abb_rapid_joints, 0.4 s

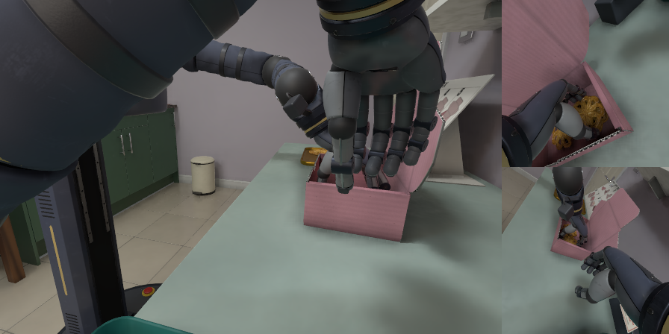R joints 38 36 -8 97 75 -97 -38, 540 -252 943, 4 8 -100, 43 90 9, 36, tips 15 21 124, 22 72 126, 4 72 125, -12 73 122, -28 75 109. L joints 78 10 -97 88 41 -73 82, 567 -61 830, 1 0 -100, -99 11 -1, 75, tips 15 -3 125, 21 -97 127, 5 -90 126, -13 -92 122, -28 -93 108. Torso joints 648. Base. Camera 496 -507 1011, -22 94 -27, 97 24 1
T_ROB_R: MoveAbsJ [38.3,35.5,-8.5,96.7,75.3,-97.2,-38.0], vmax, fine, tool0;
T_ROB_R: g_MoveTo 36.0;
T_ROB_R: Set_thumb [14.8,21.2,124.4];
T_ROB_R: Set_index [21.5,72.4,125.7];
T_ROB_R: Set_middle [4.0,72.0,124.9];
T_ROB_R: Set_ring [-12.5,73.2,121.7];
T_ROB_R: Set_little [-27.8,74.7,109.3];
T_ROB_L: MoveAbsJ [77.9,9.9,-96.8,88.1,40.7,-72.9,82.3], vmax, fine, tool0;
T_ROB_L: g_MoveTo 75.2;
T_ROB_L: Set_thumb [15.4,-3.1,124.8];
T_ROB_L: Set_index [20.8,-96.9,126.9];
T_ROB_L: Set_middle [4.5,-89.6,125.6];
T_ROB_L: Set_ring [-12.7,-91.6,121.6];
T_ROB_L: Set_little [-27.5,-92.5,108.0];
Set_torso [647.9];
Set_base [0.0,0.0,0.0];

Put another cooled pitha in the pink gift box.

T_ROB_R: g_MoveTo 36.2;
T_ROB_R: Set_thumb [14.8,21.2,124.5];
T_ROB_R: Set_index [21.5,72.5,125.7];
T_ROB_R: Set_middle [4.0,71.5,124.9];
T_ROB_R: Set_ring [-12.4,72.6,121.7];
T_ROB_R: Set_little [-27.8,74.9,109.3];
T_ROB_L: MoveAbsJ [78.5,10.2,-96.3,89.0,41.2,-73.7,82.1], vmax, fine, tool0;
T_ROB_L: g_MoveTo 84.1;
T_ROB_L: Set_thumb [15.1,3.9,124.8];
T_ROB_L: Set_index [20.8,-99.2,126.3];
T_ROB_L: Set_middle [4.5,-97.0,125.6];
T_ROB_L: Set_ring [-12.7,-98.8,121.4];
T_ROB_L: Set_little [-27.3,-97.6,105.6];
Set_base [0.2,0.0,0.0];
